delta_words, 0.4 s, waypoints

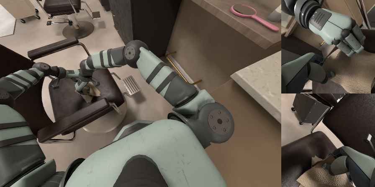R -344 547 270, 0 100 0, -86 0 -51, 4, tips 14 35 103, 17 51 105, 3 51 106, -10 48 103. L -396 546 352, 1 100 2, -86 2 -52, 9, tips 13 -29 104, 18 -52 106, 4 -50 105, -11 -48 103. Camera 631, 0 90 43, 100 0 0

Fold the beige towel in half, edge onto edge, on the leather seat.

R right 0 open 7t499491501i500502500m501502499r500506499 L right 0 close 9t502480492i499513495m500505498r500502499
